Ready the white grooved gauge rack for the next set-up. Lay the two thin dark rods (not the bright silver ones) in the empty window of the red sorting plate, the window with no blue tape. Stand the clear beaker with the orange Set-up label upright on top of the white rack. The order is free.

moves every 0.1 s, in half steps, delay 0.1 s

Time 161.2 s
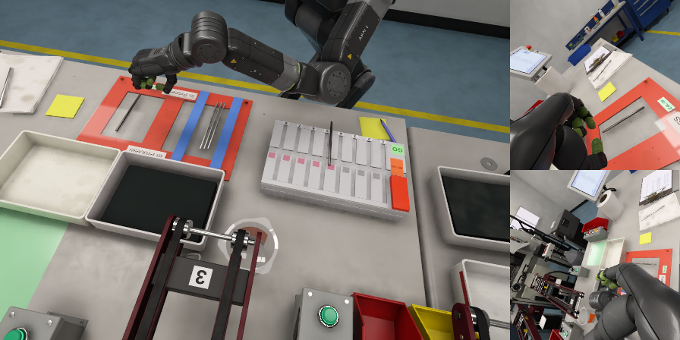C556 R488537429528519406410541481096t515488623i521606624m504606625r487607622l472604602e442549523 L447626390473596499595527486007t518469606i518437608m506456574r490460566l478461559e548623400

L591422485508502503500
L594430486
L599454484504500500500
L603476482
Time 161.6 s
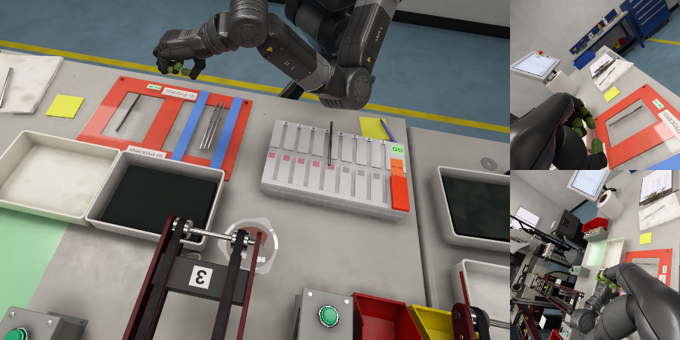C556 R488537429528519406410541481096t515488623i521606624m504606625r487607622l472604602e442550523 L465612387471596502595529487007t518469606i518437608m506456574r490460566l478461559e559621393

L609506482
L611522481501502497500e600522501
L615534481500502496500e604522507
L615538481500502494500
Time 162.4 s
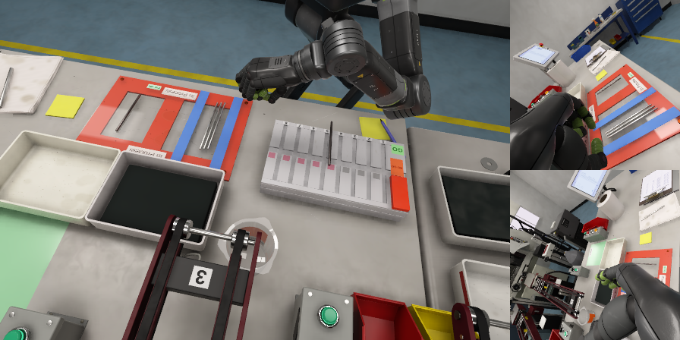C556 R488537429528519406410540481096t515488623i521606624m504606625r487607622l472604602e442550523 L511622379474596503596526487007t518469606i518437608m506456574r490460566l478461559e603627397

L615538480500502494500
L615540480
L613540480500500496500
L613540480500500494500
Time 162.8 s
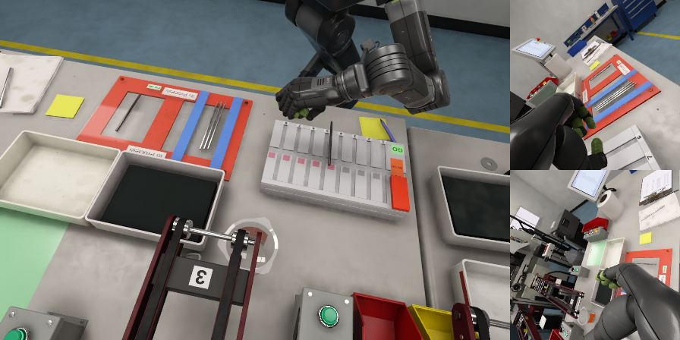C556 R488537429528519406410540481096t515488623i521606624m504606625r487607622l472604602e442550523 L531629375476597503596524486007t518469606i518437608m506456574r490460566l478461559e614629405

L602534480
L588530484500500496500
L564522487
L543514494
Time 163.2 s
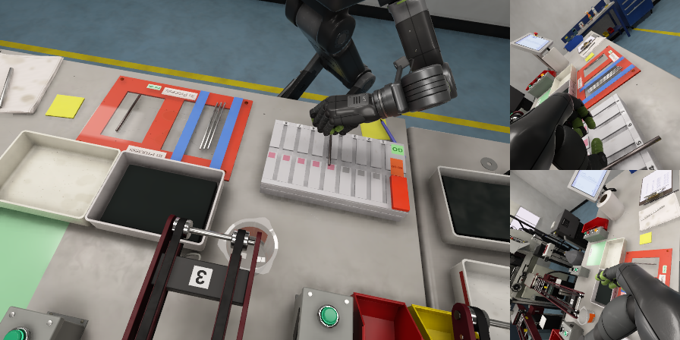C556 R488537429528519406410540481096t515488623i521606624m504606625r487607622l472604602e442550523 L551636371478598502597522486007t518469606i518437608m506456574r490460566l478461559e624632416

L520506496501500497500
hold
hold
hold
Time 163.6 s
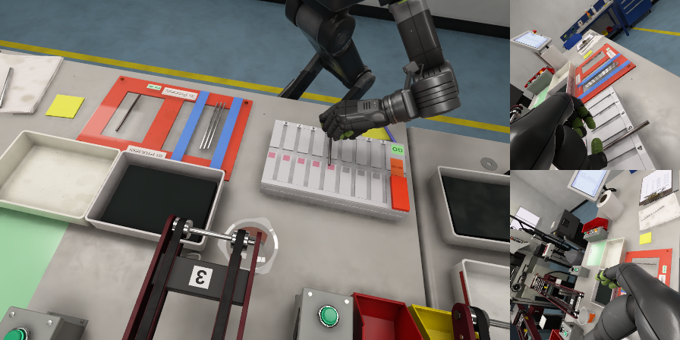C556 R488537429528519406410540481096t515488623i521606624m504606625r487607622l472604602e442550523 L554637371479598503597521487007t518469606i518437608m506456574r490460566l478461559e625632417

hold
hold
L496498501
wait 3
L498504501499500498500
L498512501498500494500
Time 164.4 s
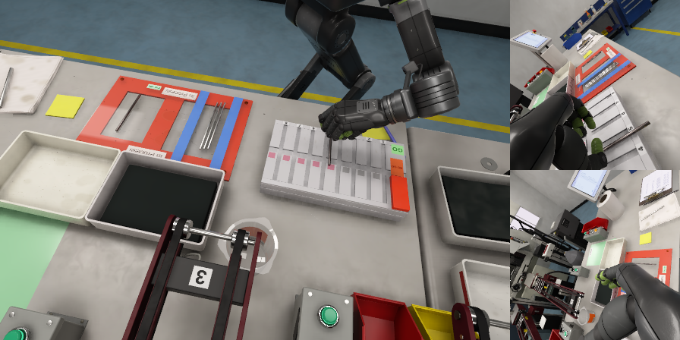C556 R488537429528519406410540481096t515488623i521606624m504606625r487607622l472604602e442550523 L554637371479598503597521487007t518469606i518437608m506456574r490460566l478461559e625632417

L498522501499502492500
L496528501498502490500
L496534501498500490500
L498536501499500492500
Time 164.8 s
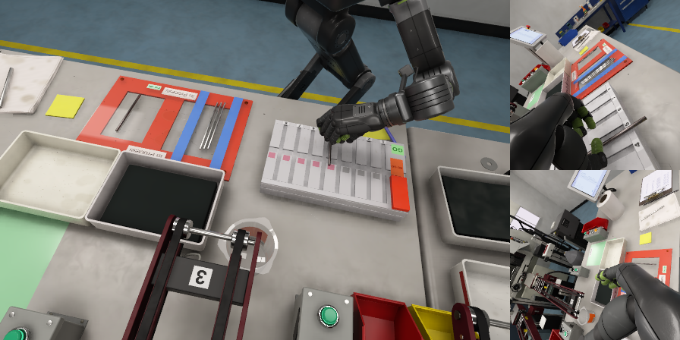C556 R488537429528519406410540481096t515488623i521606624m504606625r487607622l472604602e442550523 L554642371485599502598515486007t518469606i518437608m506456574r490460566l478461559e626632417

L499532503
L499524503499500498500
L499516503
L500508500
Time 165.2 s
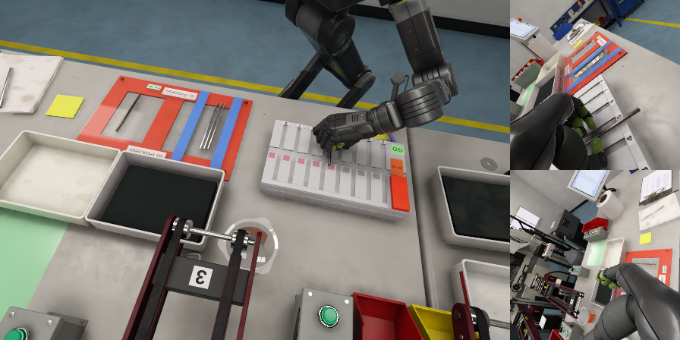C556 R488537429528519406410540481096t515488623i521606624m504606625r487607622l472604602e442550523 L553648371488599502598512486007t518468606i518437608m506456574r490460566l478461559e626633418

hold
L498504501t500501501
hold
Lt500502502
hold
Lt500496502i501506500
Lt500496501
